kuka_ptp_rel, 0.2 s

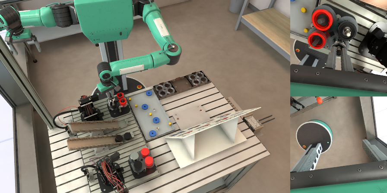R joints 110 98 -76 135 -67 116 -139, 295 -449 1169, -1 -1 -100, 0 -100 1, 110. L joints 78 11 -88 97 -102 91 -73, 512 -58 934, 0 1 -100, 38 -92 -1, 12. Torso joints 661. Base. Camera 1331 -14 1926, -61 12 -78, 21 98 -1

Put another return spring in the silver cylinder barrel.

L: PTP_REL {A1 -0.08, A2 -0.08, A3 -0.07, A4 -0.04, A5 -0.10, A6 -0.07, A7 0.05}
L: GRIP(9.2)
